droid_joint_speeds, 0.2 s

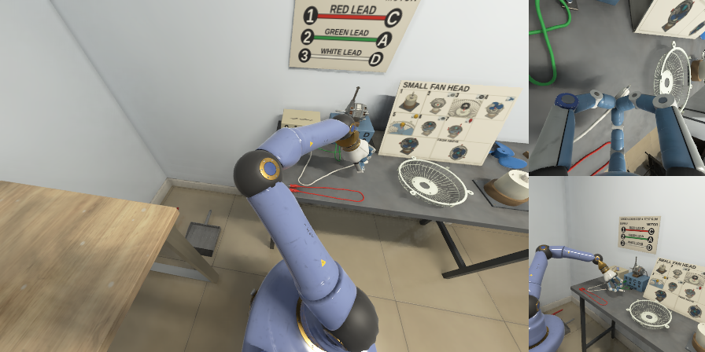R joints -58 53 -87 106 33 42 93, 558 -132 858, 28 -59 -76, -62 -71 33, 4, tips 0 -11 133, 6 4 130, -9 6 133. Torso joints 331. Base. Camera 16 164 1351, 64 11 -76, 17 -99 0

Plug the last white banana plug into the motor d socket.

[0.16, -0.75, 0.45, 0.30, 0.01, -1.00, -1.16, 1.00, 0.000, 0.000, 0.000, 0.000, 0.000, 0.000, 0.000, 0.000, 0.000, 0.000, 0.000, 0.000, 0.00]
